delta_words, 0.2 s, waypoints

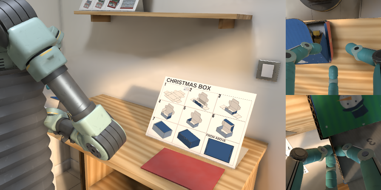R -219 435 977, 35 35 87, -53 -69 49, 0, tips 0 -9 143, 7 5 143, -7 -1 141. L -410 333 1116, -1 99 -13, -98 1 18, 48, tips 0 32 147, 27 -16 146, -27 -16 146. Base. Camera 540, 1 31 95, 100 -3 0

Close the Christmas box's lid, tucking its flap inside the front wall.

R right 1 down 2 tipaway 0 open 4t500514492i485484485m517495490 L right 31 up 10 near 20 tipnear 10 cw 1 tipleft 12 open 12t500505500i505498500m495497500 B500500500
